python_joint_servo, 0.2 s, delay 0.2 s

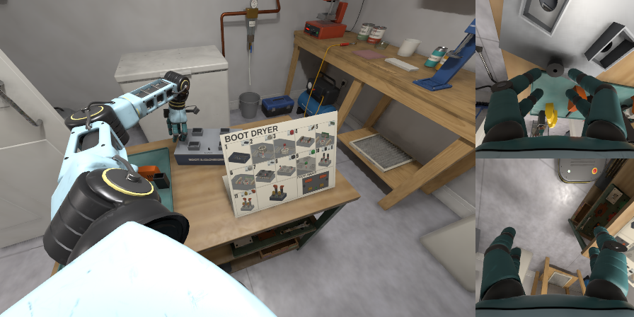R joints -11 131 25 119 -49 79 129, 382 -260 314, 0 0 -100, 0 100 0, 112, tips 19 -66 131, 19 66 131, -19 66 131, -19 -66 131. L joints 37 79 -37 66 -107 99 -124, 359 632 112, -25 7 -97, -30 -96 0, 38, tips 19 27 131, 19 -27 131, -19 -27 131, -19 26 131. Torso joints 703. Base. Head 42 48. Camera 111 54 601, 49 45 -75, 67 -74 0
right.servo_j([-0.185, 2.295, 0.444, 2.082, -0.859, 1.380, 2.248])
right.gripper.move(0.112)
right.move_thumb(0.019, -0.066, 0.131)
right.move_index(0.019, 0.066, 0.131)
right.move_middle(-0.019, 0.066, 0.131)
right.move_ring(-0.019, -0.066, 0.131)
left.servo_j([0.640, 1.375, -0.646, 1.159, -1.862, 1.731, -2.169])
left.gripper.move(0.038)
left.move_thumb(0.019, 0.027, 0.131)
left.move_index(0.019, -0.027, 0.131)
left.move_middle(-0.019, -0.027, 0.131)
left.move_ring(-0.019, 0.026, 0.131)
torso.move(0.703)
base.move(0.000, 0.000, 0.000)
head.move(0.734, 0.839)

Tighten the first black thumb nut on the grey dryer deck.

left.servo_j([0.676, 1.327, -0.619, 1.060, -1.841, 1.795, -1.863])
